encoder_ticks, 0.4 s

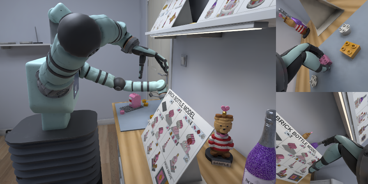R joints 121 87 -81 135 -148 123 -141, 413 -266 383, 16 -27 -95, 93 -27 23, 81, tips 13 -10 103, 18 89 104, 3 89 105. L joints 63 16 -20 40 95 -93 -44, 605 91 26, 0 0 -100, -10 100 0, 30, tips 13 -17 105, 18 -60 105, 4 -60 105. Torso joints 274. Base. Camera 228 -883 504, 19 94 -29, 98 -20 -2
3427,3034,1127,3587,364,3451,449,81,13,-10,103,18,89,104,3,89,105,2766,2229,1819,2501,3130,991,1552,30,13,-17,105,18,-60,105,4,-60,105,274,0,0,2048

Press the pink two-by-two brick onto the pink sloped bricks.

3427,3034,1127,3587,364,3450,449,81,13,-10,103,18,89,104,3,89,105,2766,2229,1819,2500,3130,991,1552,12,15,-38,99,18,-47,102,4,-52,102,274,0,0,2048
